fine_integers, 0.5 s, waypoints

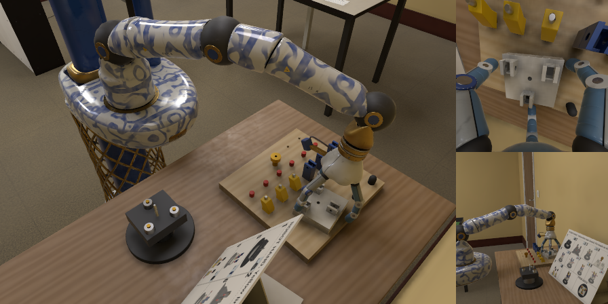R 647 155 53, -8 -24 -97, 28 93 -25, 121, tips 0 -69 146, 59 34 146, -59 34 146. Base. Camera 873 -322 704, -54 45 -71, 66 75 -2
64673,15510,5256,-4524,-30391,3902,12070,0,-6852,14650,5912,3415,14644,-5912,3411,14643,0,0,0

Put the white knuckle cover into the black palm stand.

64687,15523,4726,-4528,-30405,3886,10230,0,-5665,14651,4945,2904,14644,-4947,2901,14642,4,-9,0
